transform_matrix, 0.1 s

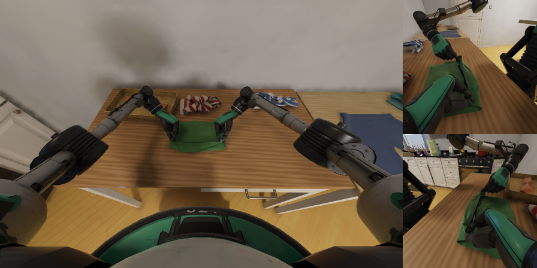R 437 -100 858, -59 0 -81, 0 100 0, 0, tips 16 45 124, 17 58 125, 7 45 62, -10 43 56, -22 42 51. L 438 141 862, -60 0 -80, 0 100 0, 0, tips 6 -47 123, 17 -52 125, 6 -47 64, -10 -44 56, -22 -42 51. Base. Head 0 52. Camera 94 0 1381, 58 0 -81, 0 -100 0
right matrix: -0.806 -0.004 -0.592 0.437 -0.003 1.000 -0.003 -0.100 0.592 -0.001 -0.806 0.858; gripper: 0.000; thumb: 0.016 0.045 0.124; index: 0.017 0.058 0.125; middle: 0.007 0.045 0.062; ring: -0.010 0.043 0.056; little: -0.022 0.042 0.051
left matrix: -0.800 0.003 -0.599 0.438 0.001 1.000 0.005 0.141 0.599 0.004 -0.800 0.862; gripper: 0.000; thumb: 0.006 -0.047 0.123; index: 0.017 -0.052 0.125; middle: 0.006 -0.047 0.064; ring: -0.010 -0.044 0.056; little: -0.022 -0.042 0.051
base: 0.000 0.000 0.000
head: -0.001 0.906

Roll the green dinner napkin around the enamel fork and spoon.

right matrix: -0.803 0.001 -0.597 0.424 0.002 1.000 0.000 -0.110 0.597 -0.001 -0.803 0.858; thumb: 0.017 0.061 0.117; index: 0.019 0.042 0.119; little: -0.022 0.041 0.051
left matrix: -0.800 0.011 -0.600 0.425 0.007 1.000 0.010 0.133 0.600 0.004 -0.800 0.861; thumb: 0.017 -0.064 0.118; index: 0.020 -0.037 0.119; middle: 0.006 -0.045 0.063; ring: -0.010 -0.043 0.056; little: -0.021 -0.042 0.051
base: 0.011 0.006 0.002
head: 0.000 0.905
